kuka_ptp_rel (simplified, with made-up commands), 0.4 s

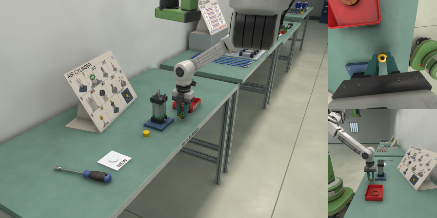R joints 62 79 -126 69 -87 53 78, 783 -236 37, 0 0 -100, -93 -36 0, 25. Torso joints 567. Base. Camera -52 676 684, 65 -61 -45, -68 -73 1

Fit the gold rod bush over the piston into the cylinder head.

PTP_REL {A1 1.51, A2 7.34, A3 4.16, A4 9.19, A5 1.10, A6 5.23, A7 5.64}
GRIP(0.2)
SET_torso({t1 3.7})
